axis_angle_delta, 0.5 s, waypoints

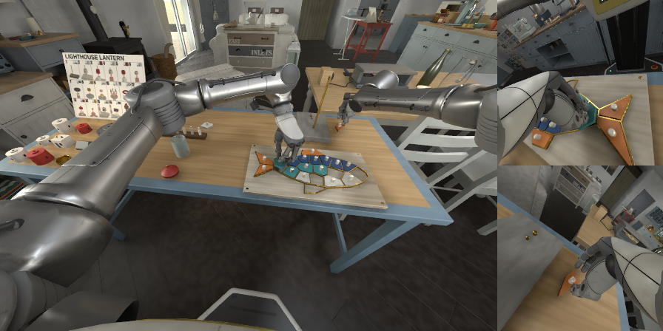R 887 -342 33, 7 0 -100, 100 -4 7, 34, tips 14 26 134, 26 76 135, 6 76 135, -11 44 71. L 573 -54 42, -4 8 -100, 77 63 2, 2, tips 16 -36 134, 25 -53 135, 7 -56 135, -12 -47 60. Base. Head 7 45. Camera 137 9 441, 69 9 -72, 13 -99 0

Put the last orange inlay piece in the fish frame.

right position: 0.0 0.0 -1.9; gripper: 2.1; thumb: 0.1 0.5 0.0; index: 0.0 -0.9 0.0; middle: 0.0 -0.9 0.0; ring: 0.0 0.0 0.0
left position: -0.5 -0.2 -0.1; rotation: 0.32 -0.12 -0.94 7.4; gripper: 0.0; thumb: 0.0 -1.1 -0.3; index: -0.1 0.4 -0.2; middle: 0.0 0.8 -0.4; ring: 0.0 0.0 0.0
base: 0.0 0.0 0.0
